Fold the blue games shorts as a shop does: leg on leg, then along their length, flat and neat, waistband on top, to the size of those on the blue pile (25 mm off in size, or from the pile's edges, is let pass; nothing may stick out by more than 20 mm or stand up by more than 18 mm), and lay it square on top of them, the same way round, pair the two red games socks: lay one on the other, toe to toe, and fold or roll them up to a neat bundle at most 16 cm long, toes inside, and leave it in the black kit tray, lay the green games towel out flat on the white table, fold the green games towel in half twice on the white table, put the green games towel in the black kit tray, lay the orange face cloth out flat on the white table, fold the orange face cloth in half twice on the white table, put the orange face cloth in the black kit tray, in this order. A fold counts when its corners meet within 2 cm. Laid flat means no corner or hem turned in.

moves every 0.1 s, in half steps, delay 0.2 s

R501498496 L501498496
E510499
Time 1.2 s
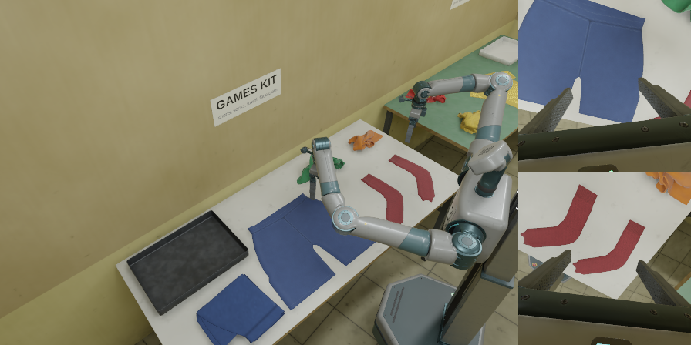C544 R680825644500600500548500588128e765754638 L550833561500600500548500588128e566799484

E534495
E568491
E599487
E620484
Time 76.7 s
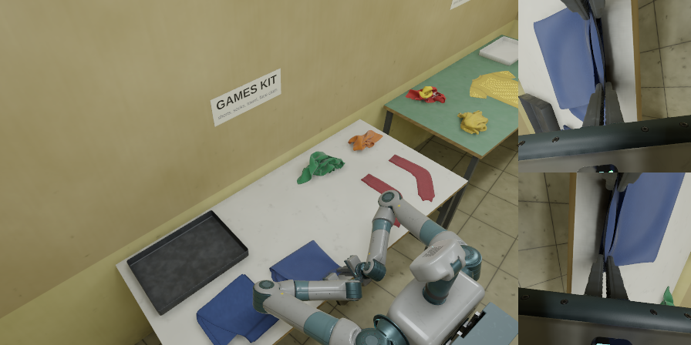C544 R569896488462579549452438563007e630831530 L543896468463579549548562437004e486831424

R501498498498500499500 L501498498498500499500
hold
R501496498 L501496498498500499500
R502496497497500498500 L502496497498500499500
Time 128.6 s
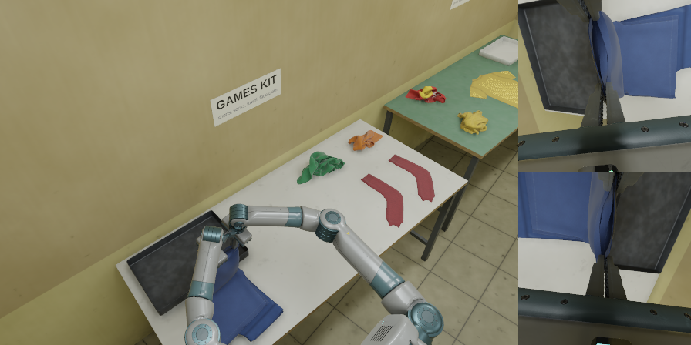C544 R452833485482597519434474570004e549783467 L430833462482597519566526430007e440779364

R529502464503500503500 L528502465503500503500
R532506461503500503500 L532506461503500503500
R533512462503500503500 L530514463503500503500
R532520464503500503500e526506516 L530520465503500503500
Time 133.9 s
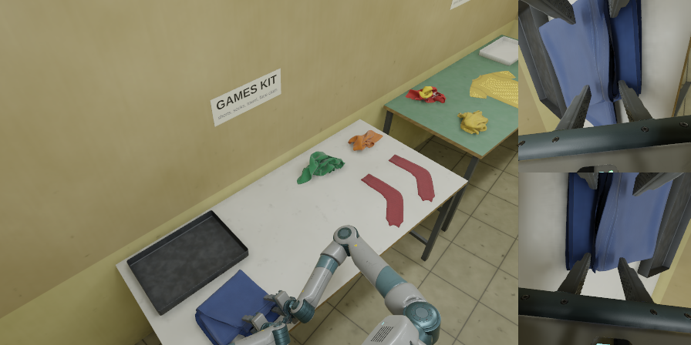C544 R487888447453573550450431553054e570823478 L464888425453573550550568447054e427815347

R532486464499500499500 L532486467
R529484472497500497500 L528484468497500497500
R524480484491500492500 L519482474491500492500
R521478495486500486500 L511478477486500486500
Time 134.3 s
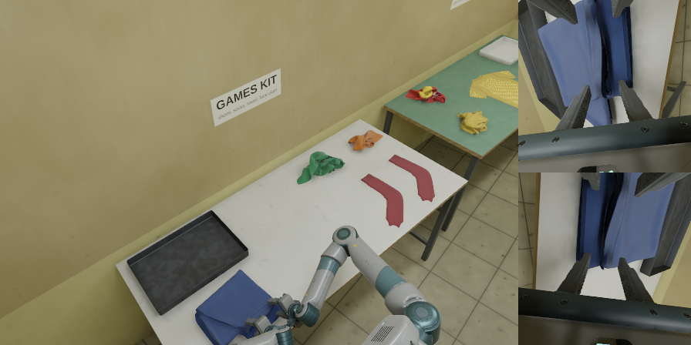C544 R491887442454573549450432554054e570823477 L468887420454574549551567446054e428815348

R521468504481500482500 L501470476481500482500
R526462508478500479500 L497460472480500481500
R531450511478500479500 L491450469478500479500
R534442513478500479500 L485442466478500479500
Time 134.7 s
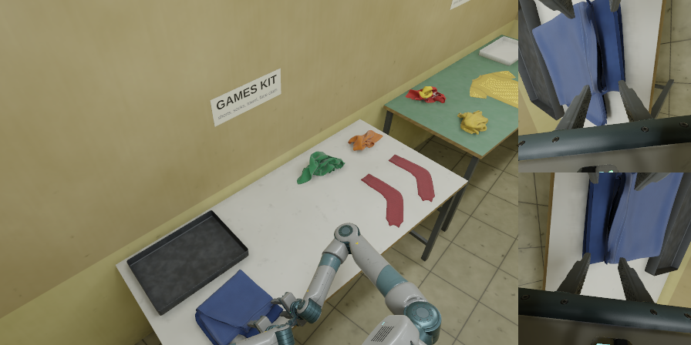C544 R495884441458579544446439558054e572819479 L470884416459580544555560442054e426811346

R540436516478500479500 L478436465478500479500
R539436518480500481500 L475436465480500481500
R530452512486500486500 L481452474486500486500e485452458
hold
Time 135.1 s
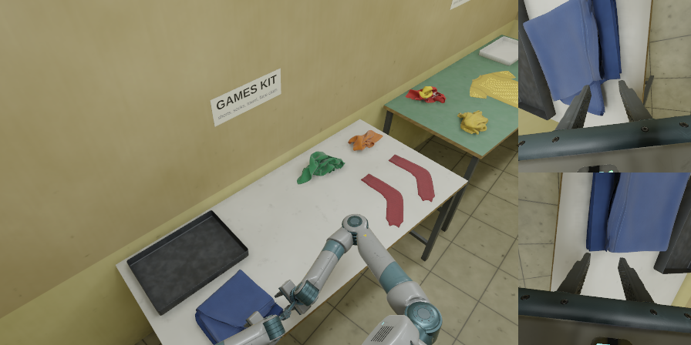C544 R500875443469589533439454565054e579809483 L468875411469589533561546435054e422801338

R507490501
hold
L501498499
hold
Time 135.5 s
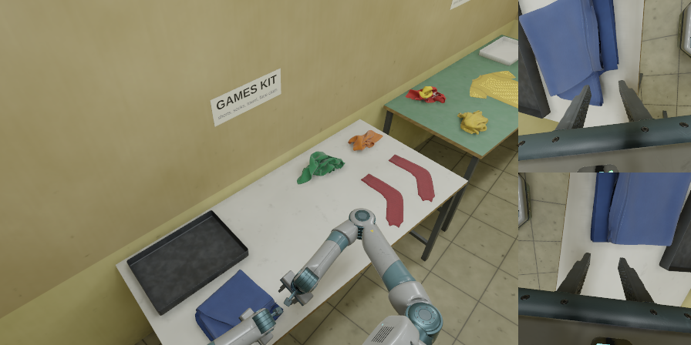C544 R504869445474593527437462568054e583804484 L465869408474593528563538432054e420795333

B503500500
L501498499 B513499500
B525497499
R496504504 B535496498
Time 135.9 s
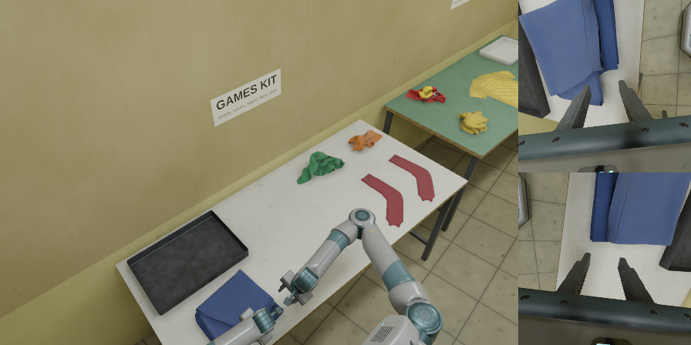C544 R504869445474593528437462568054e583804485 L465869408474593527563538433054e420795333

B540496498
B539497499
B532498499
B521498499
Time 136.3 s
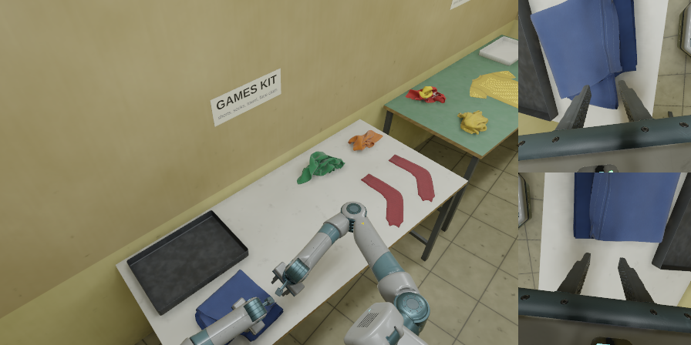C544 R495869457474593528437462568054e575804495 L456869420475593527563537432054e412795345

hold
hold
hold
hold
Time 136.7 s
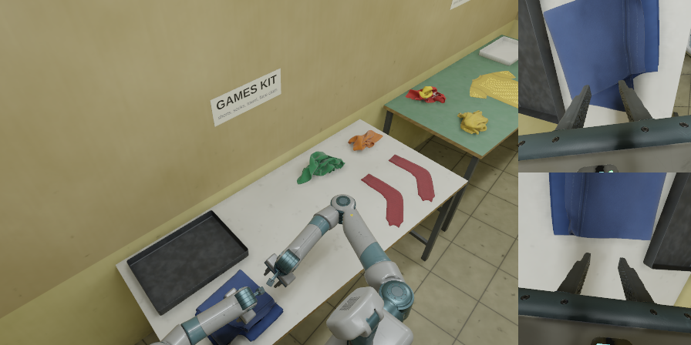C544 R490869465475593528437463568054e569804503 L450869428475593527563537432054e405795353

hold
hold
hold
hold
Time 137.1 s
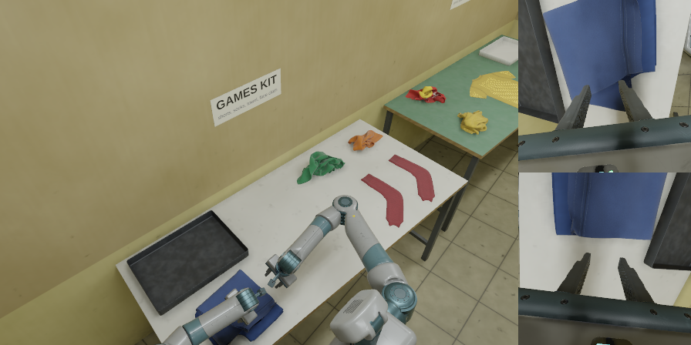C544 R490869464474593528437462568054e569804503 L451869427474593528563538432054e406795353

hold
hold
hold
R497498500500502500540 L501498499500498500540
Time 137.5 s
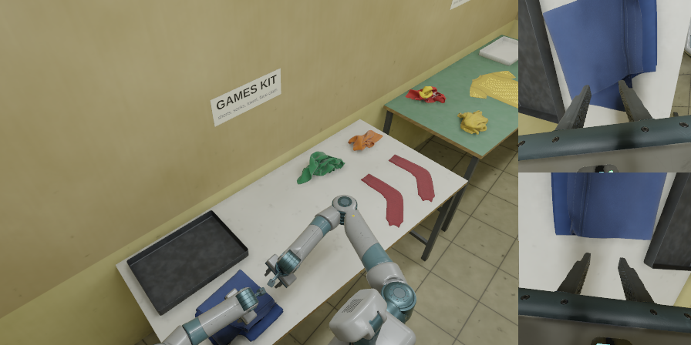C544 R490869464474593528437462568054e569804503 L451869427474593528563538432054e406795353

R493498502497506500540 L504498496500494497540
R483498503494514500540 L507500496500486494540
R473500508492522500523 L508502494500478492525
R464500512490528499500 L511502494500472489500
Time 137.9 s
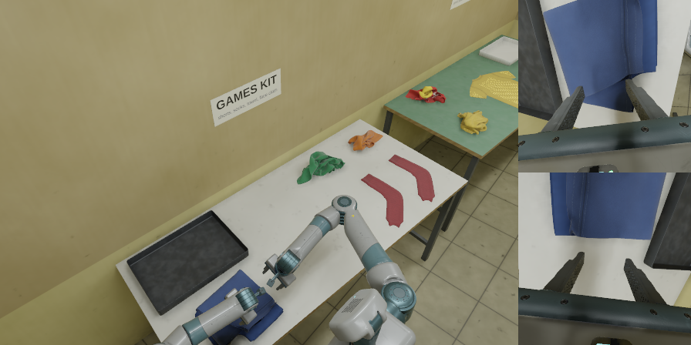C544 R489869464475593527438463570103e568804503 L451869427475593527565537433105e406795353

R458502513487532499500 L513502495500468489500
R455502513487534499500 L515504495500466489500
R455502513486536500500 L517504497500464486500
R456502511486536500500 L517506500500464486500
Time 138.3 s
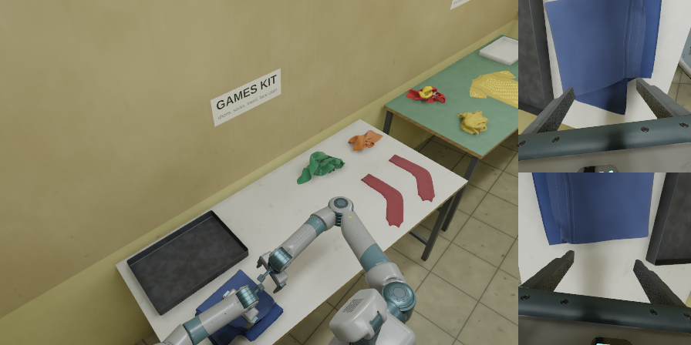C544 R484869466479594526449467579116e564805502 L452869427476594523575533443120e406797354

R456504511486536500500 L517506500500464486500
R456504508487534499500 L518506501500464486500
R458504510487534499500 L517506502500464486500
R456504508487534499500 L519506504500464486500
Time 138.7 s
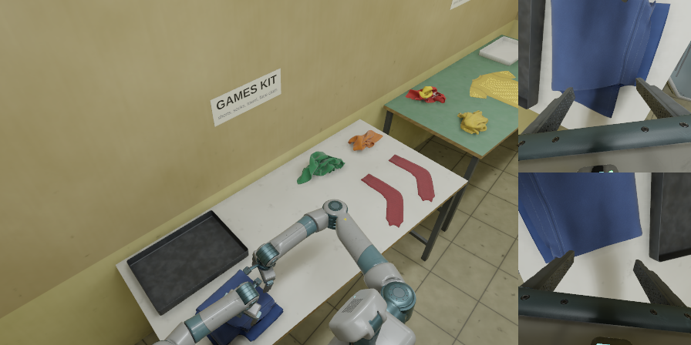C544 R475870469485597520469476592116e557808499 L455871427480596518589525463120e407800357

R458506510486536500500 L520508505498464487500
R458506507486536500500 L520508508500464489500
R461506507486536500500 L520508508500464486500
R461506504486536500500 L520508508500466486500
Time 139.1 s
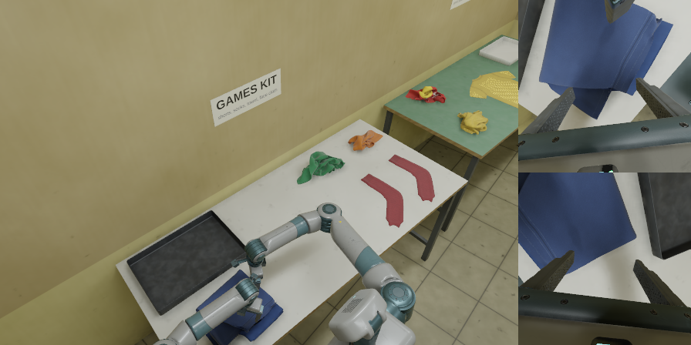C544 R469871470490598516486483597116e552809497 L458872427484598514596519480120e408802359

R459504505487536499500 L520508508500464486500e505514510
R458504504490538499500 L523508511500462489500e511508521
R458506504493542499500e455502474 L524508515498458490500e512512528
R455508504493544499500 L526510519497456492500
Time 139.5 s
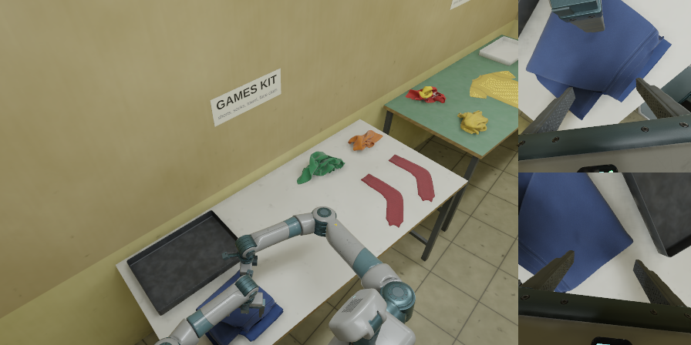C544 R461873472493599508510492599116e545811493 L461874429490599510599510504120e410805362

R453508506493546499500 L529510525497454492500
R452510504494546497500 L532512527497454492500
R453510503496546499500 L531512529497454492500
R458512501496546499500 L530514526495454490500
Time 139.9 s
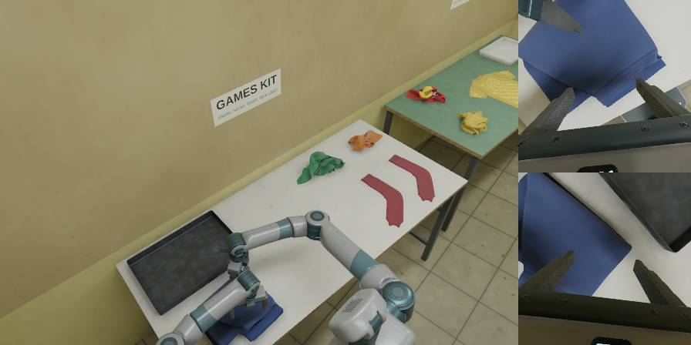C544 R454874473496600505532496595116e539812490 L465875432492600507596506526120e412807366

R463514501496546499500 L526514525495454490500
R472516498494546497500 L523514519496454493500
R479518499496544499500 L519514515496458493500
R489524498497532500500 L512514508497468494500
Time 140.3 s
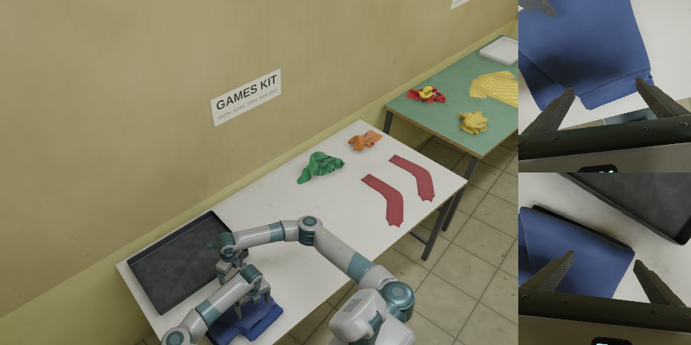C544 R445877474499600502559498581116e529814483 L470878437497600502584501554120e416811373

R496530499497518500500 L506514503
R501542499499508501500 L504516498501492499500
R501552499e500524494 L504516498
R503558500 L501516499
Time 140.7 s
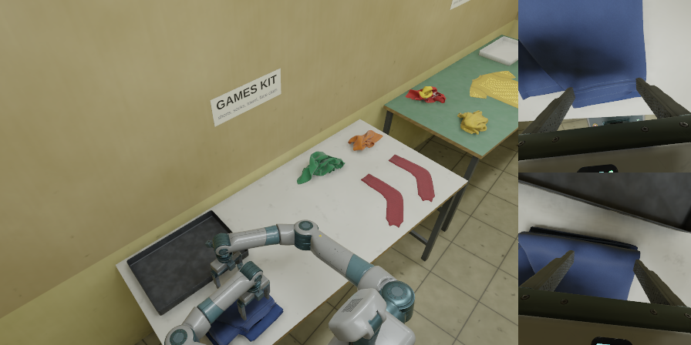C544 R443880473500600500572500569116e528816481 L472881439500600500574500567120e417813375

R503556500 L500514500500500500500
R501544499 L500510500
R501530499 L501506499
R503518500
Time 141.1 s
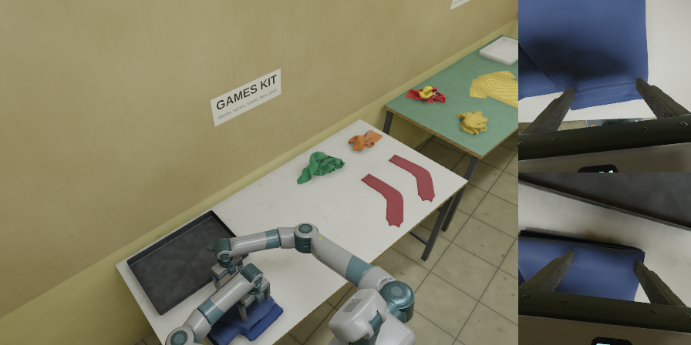C544 R443890474500600500573500568116e528820481 L472884439500600500573500568120e417815374

R504518498
hold
hold
hold
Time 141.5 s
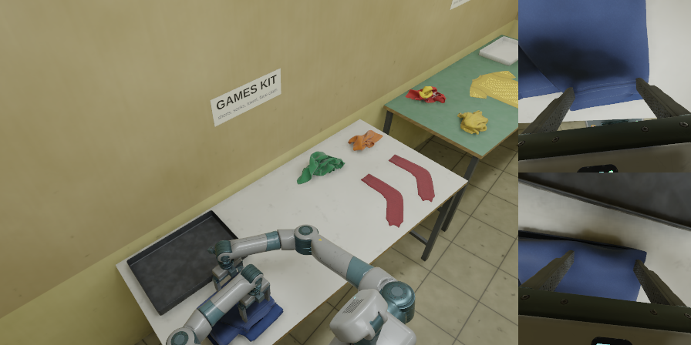C544 R443892473499600500573500569116e528822480 L472885439500600500573500568120e417816374

hold
hold
L500500503
hold
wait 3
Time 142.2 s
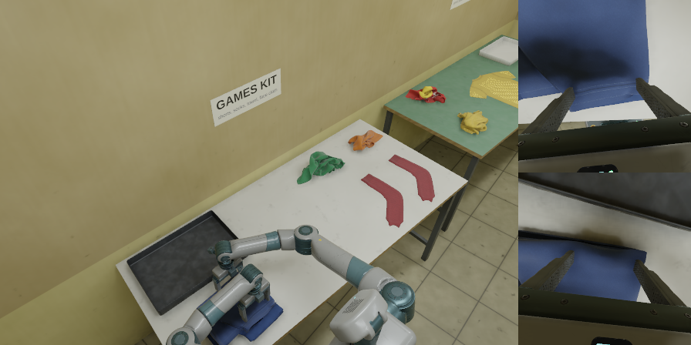C544 R443892473499600501573500569116e528822480 L472885439500600500573500568120e417816374

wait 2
L500500500
L500504500
L500508500
L501514499
L501518499
L501522499
L501522499
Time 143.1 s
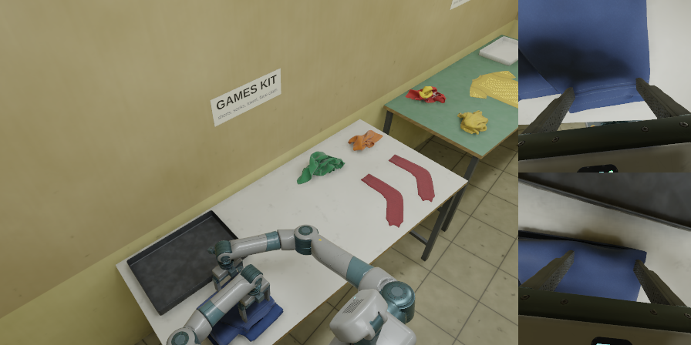C544 R443892473499600501573500569116e528822480 L472886439500600500573500568120e418817374

L503522497e503506503
L507518493e501504501
L511512488e500508497
L517506485e500508497
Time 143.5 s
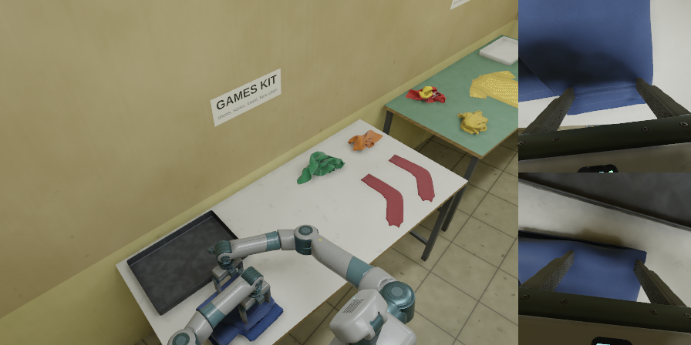C544 R443892473499600501573500569116e528822480 L472890439500600500573500568120e418819374

L518506481
L518508481
L519510480
L519512480
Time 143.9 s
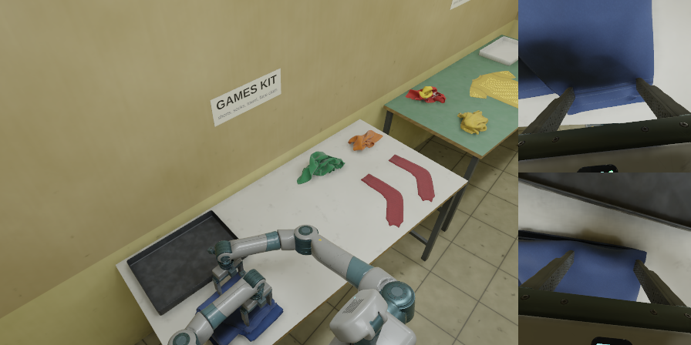C544 R443892473499600501572500569116e528822480 L474891437500600500573500568119e418819374

L519512480
L518510481
L518510481
L518510481
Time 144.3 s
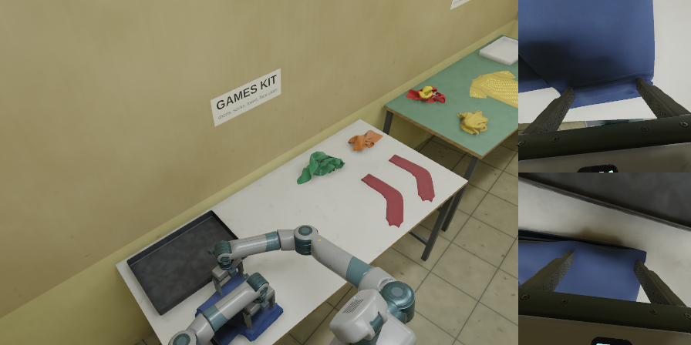C544 R443892473500600501572500569116e528822480 L477893434499600500573500568119e418821374

L518510481
L515510484
L512510490
hold
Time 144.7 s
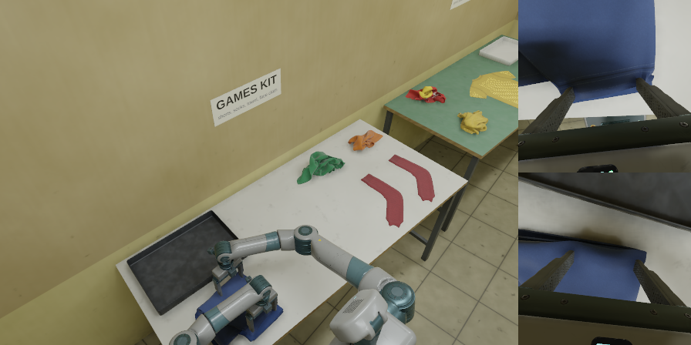C544 R443892473500600501572499569116e528822480 L479893431499600500573501568120e418821374

hold
hold
R503510503 L504504496
R503504503 L504498496
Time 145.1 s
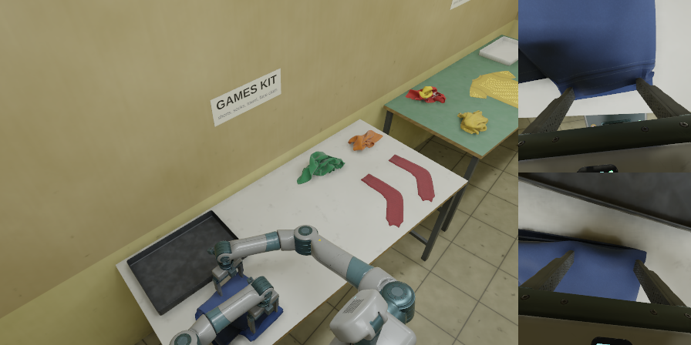C544 R443892473500600501572499569116e528822480 L480893431498600500574502568120e418822374

R503490503 L506488497
R503476500 L506478497
R503460500500498500500 L504464496501500499500
R507446501500492500500 L505454491503506503500
R521438506500480500500 L502448483507516507500
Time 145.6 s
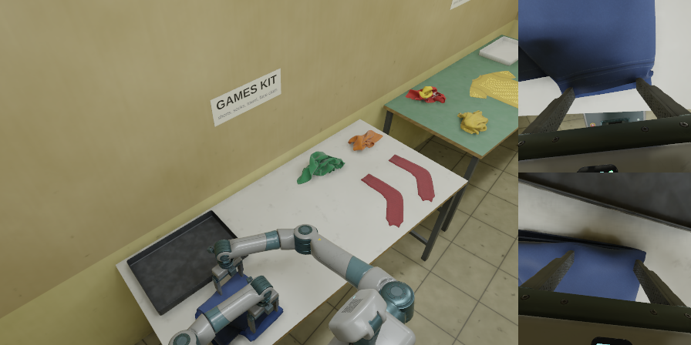C544 R443889474500600500572500569116e528820481 L480890430499600500573501568120e418820374

R539438514500468500500 L501446470510526512500
R563438526500458500500 L497444453512532517500
R586440537500456500500e574466556 L495444438512534517500
R599444544499458499500 L494446428510534515500
